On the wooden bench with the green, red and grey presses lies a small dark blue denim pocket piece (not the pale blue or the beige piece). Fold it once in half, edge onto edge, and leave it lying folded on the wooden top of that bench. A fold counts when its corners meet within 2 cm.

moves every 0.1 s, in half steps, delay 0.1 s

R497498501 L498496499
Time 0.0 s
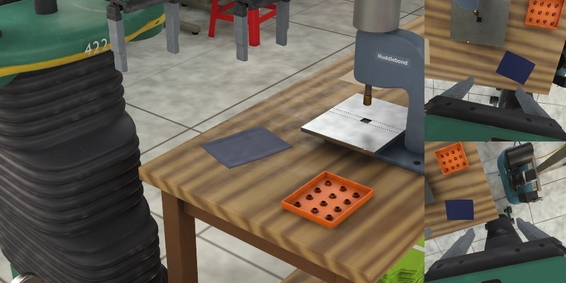C529 R466623552500600500428500431110e399517569 L521639600500600500428500431110e471518630

hold
hold
Re497500489
R505500504500500500460 L501498504
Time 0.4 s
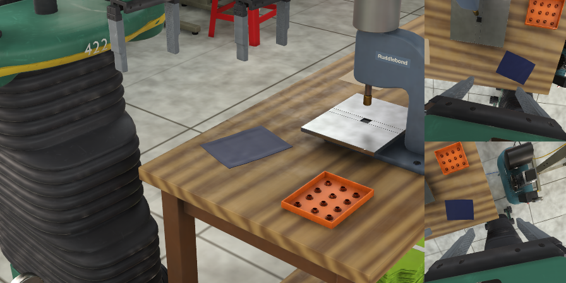C529 R466623552500600500428500431110e399517569 L521638600500600500428500431110e471518630

R523510513500504500460 L507498513
R546522527500506500460 L514498521
R562534536500508500460 L520498525
R570544543501508498500e570536484 L520498525
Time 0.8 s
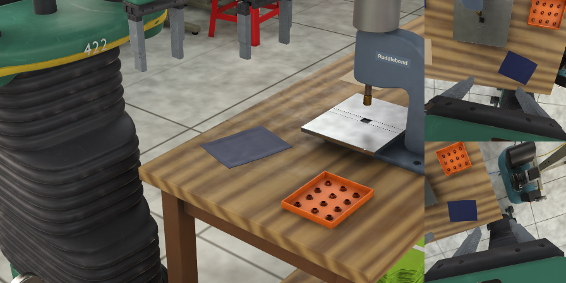C529 R473626556499600500426499433068e404519566 L524638603500600500427500431110e472518631

R572550543501508498500e571542480 L518496524
R569552540501508498500e572550478 L516496524
R565556539499506497500e571554480 L516496522
R562562536499508497500e567560479 L516496522
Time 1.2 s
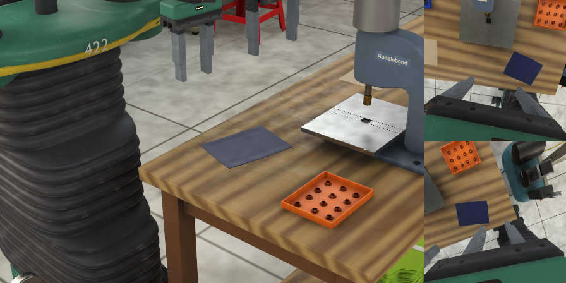C529 R488637564499600500422499437050e419528563 L528639608500600500428500431110e474518632

R560566535501508498500e566566483 L516496522
R557570532501508498500e564572484 L516498524
R553574531501508496500e559576487 L518496524
R548578527501508496500e554582487 L518496524
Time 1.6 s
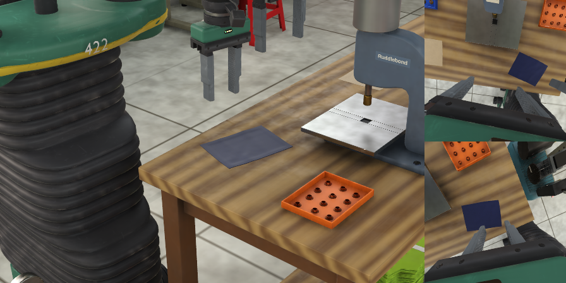C529 R501651572499600500419499442050e433541559 L532639613500600500428500431110e475519633

R540582525499508497500e549586490 L516496524
R534578519499508497500e540580492 L516498524
R523566513501506496500e530566492 L516496522
R512546508501504496500e517546493 L513496519
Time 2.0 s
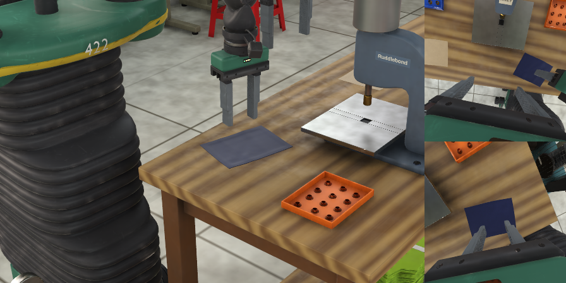C529 R509668576499600500415499447050e444559558 L536639618500600500428500431110e478520634

R503520503e508524494
hold
hold
hold
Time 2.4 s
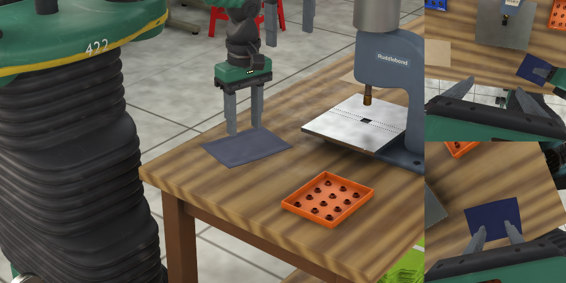C529 R510673577500600500415500448050e446564556 L538639620500600500428500431110e478520635

hold
hold
R496496501
R496494501 L496494501
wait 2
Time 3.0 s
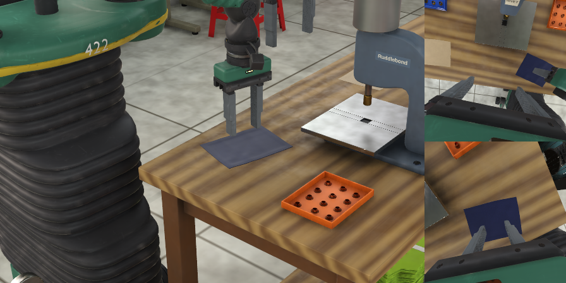C529 R510673577500600500415500448050e446564556 L538638620500600500428500431110e478520635

hold
R501516498
R505534497
R505538497e513540498 L498496499
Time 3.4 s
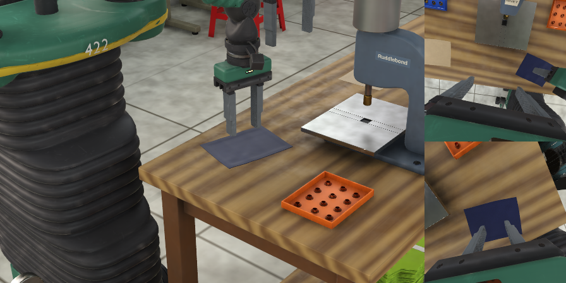C529 R510674577500600500415500448050e446565556 L537638620500600500428500431110e478520635

R501532498e509532497
R498524499e506526494
R496518501e506520495
R498508499
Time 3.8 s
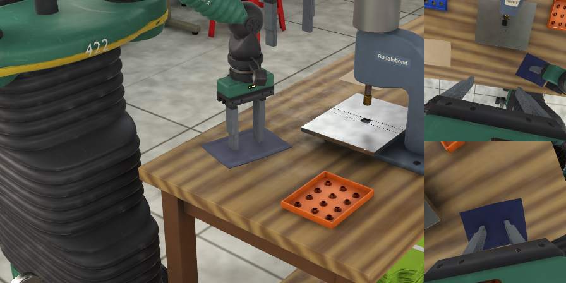C529 R511681577500600500415500448050e448571556 L538638619500600500428500431110e478520635

hold
R498502499
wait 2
R498502499500500500490
R498504499500500500490
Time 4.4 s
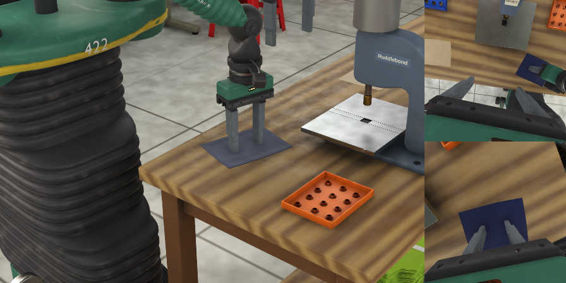C529 R511682577500600500415500448050e448572555 L537638620500600500428500431110e478520635

R498504499500500500490
R496506499500500500490
R496504499500500500490
R496504499500500500490
